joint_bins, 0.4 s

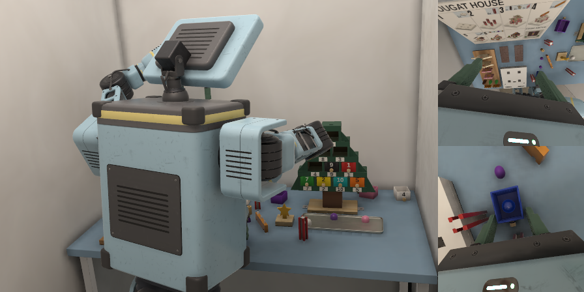R joints 91 3 -125 127 -139 79 -55, 247 0 32, 38 9 -92, 23 -97 0, 58. L joints 120 44 -88 82 -76 110 -139, 480 296 415, 0 0 -100, 0 -100 0, 110. Torso joints 517. Base. Camera -937 -794 765, 78 55 -28, 55 -83 -8

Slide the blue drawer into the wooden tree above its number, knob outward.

128 128 128 128 128 128 128 117 128 128 128 128 128 128 128 255 128 128 128 128
